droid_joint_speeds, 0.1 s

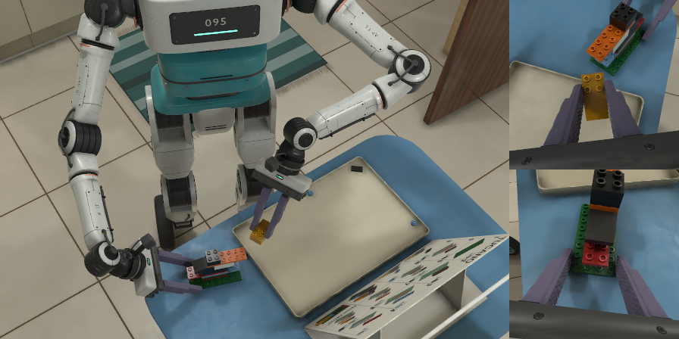R joints 45 21 -34 48 -94 82 -92, 549 -124 17, -5 73 -68, 100 7 0, 62. L joints 72 42 -94 114 -133 52 43, 493 55 104, 44 -39 -81, -66 -75 1, 30. Torso joints 400. Base. Camera 1241 -133 1462, -56 12 -82, 18 98 3

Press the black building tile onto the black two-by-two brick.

[0.00, 0.00, 0.00, 0.01, 0.00, 0.00, 0.01, 0.59, 0.38, -0.09, -0.25, -0.35, 0.92, -0.45, -1.14, 1.00, -0.001, 0.000, 0.000, 0.00]
